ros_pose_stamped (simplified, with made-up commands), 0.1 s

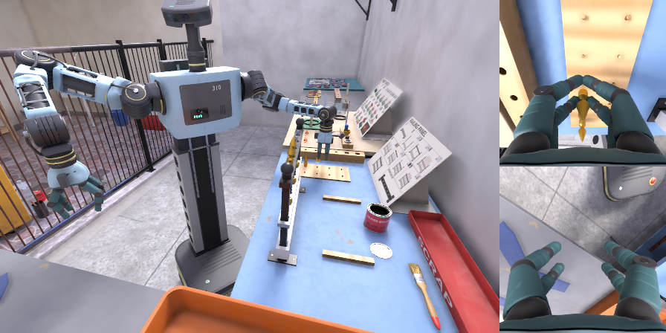R 271 -458 222, 0 0 -100, 18 98 0, 59, tips 19 -38 131, 19 37 131, -19 37 131, -19 -37 131. L 218 542 77, 0 0 -100, 68 -73 0, 0, tips 18 6 130, 19 -6 131, -19 -11 131, -19 12 131. Base. Camera 970 -341 618, -76 45 -47, 53 85 -3
right_pose: {position: {x: 0.2710, y: -0.4581, z: 0.2223}, orientation: {x: -0.091, y: -0.996, z: -0.002, w: 0.000}}
right_gripper: {position: 0.0590}
right_thumb: {thumb_x: 0.0186, thumb_y: -0.0378, thumb_z: 0.1314}
right_index: {index_x: 0.0186, index_y: 0.0374, index_z: 0.1313}
right_middle: {middle_x: -0.0186, middle_y: 0.0374, middle_z: 0.1313}
right_ring: {ring_x: -0.0186, ring_y: -0.0375, ring_z: 0.1313}
left_pose: {position: {x: 0.2180, y: 0.5419, z: 0.0772}, orientation: {x: 0.930, y: 0.367, z: 0.002, w: 0.000}}
left_gripper: {position: 0.0000}
left_thumb: {thumb_x: 0.0185, thumb_y: 0.0062, thumb_z: 0.1305}
left_index: {index_x: 0.0186, index_y: -0.0062, index_z: 0.1306}
left_middle: {middle_x: -0.0186, middle_y: -0.0111, middle_z: 0.1312}
left_ring: {ring_x: -0.0186, ring_y: 0.0123, ring_z: 0.1310}
base: {forward: 0.0000, left: 0.0000, turn_left: 0.000}

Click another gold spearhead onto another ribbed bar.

right_pose: {position: {x: 0.2710, y: -0.4582, z: 0.2223}, orientation: {x: -0.091, y: -0.996, z: -0.002, w: 0.000}}
right_gripper: {position: 0.0592}
right_thumb: {thumb_x: 0.0186, thumb_y: -0.0380, thumb_z: 0.1314}
right_index: {index_x: 0.0186, index_y: 0.0378, index_z: 0.1313}
right_middle: {middle_x: -0.0186, middle_y: 0.0378, middle_z: 0.1313}
right_ring: {ring_x: -0.0186, ring_y: -0.0378, ring_z: 0.1313}
left_pose: {position: {x: 0.2177, y: 0.5421, z: 0.0791}, orientation: {x: 0.930, y: 0.367, z: 0.000, w: 0.000}}
left_thumb: {thumb_x: 0.0184, thumb_y: 0.0026, thumb_z: 0.1291}
left_index: {index_x: 0.0186, index_y: -0.0004, index_z: 0.1283}
left_middle: {middle_x: -0.0186, middle_y: -0.0030, middle_z: 0.1282}
left_ring: {ring_x: -0.0186, ring_y: 0.0042, ring_z: 0.1281}
